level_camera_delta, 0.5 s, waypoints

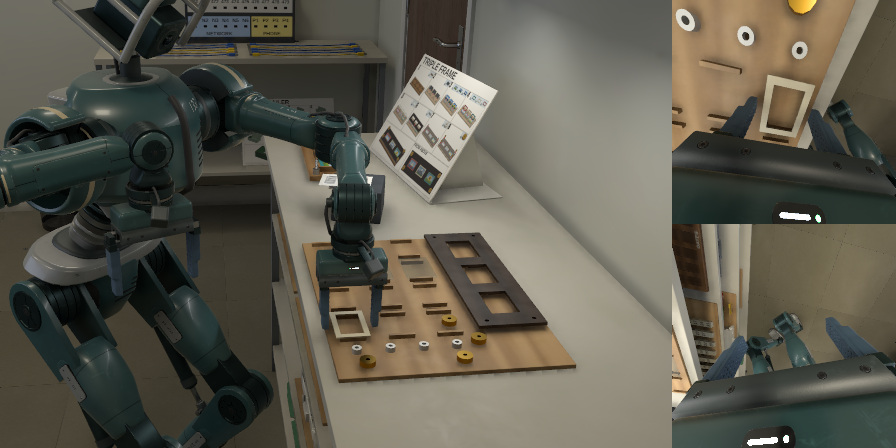R -259 573 1127, 0 100 0, -84 0 -55, 110. L 41 685 1210, 0 100 0, -99 0 -14, 72. Base. Camera 1513, 1 39 92, 100 -3 0

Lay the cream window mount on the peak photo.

R500501500501500500500 L500500499500499500475 B500500500
